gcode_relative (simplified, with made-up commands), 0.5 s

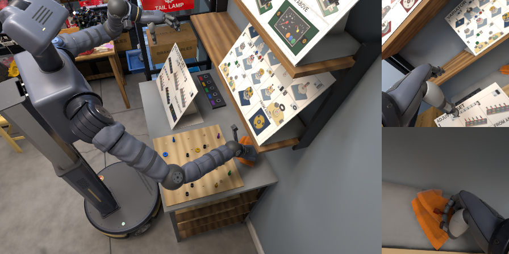R 648 -437 25, 21 29 -93, 82 -57 0, 0, tips 18 36 106, 20 53 108, 7 44 66, -10 42 58, -21 41 53. L 511 45 492, 38 -15 -91, -85 34 -41, 96, tips 15 12 123, 21 -106 124, 4 -106 125, -13 -107 122, -28 -104 102. Base. Camera 74 -769 1082, 33 48 -81, 82 -57 -1

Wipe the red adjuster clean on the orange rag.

T1 G91 G1 X1.0 Y0.4 Z-14.9 A0.0 B0.0 C0.0 S0.3
T1 M100 (middle) 0.0 0.1 1.0
T1 M100 (ring) 0.1 0.1 1.1
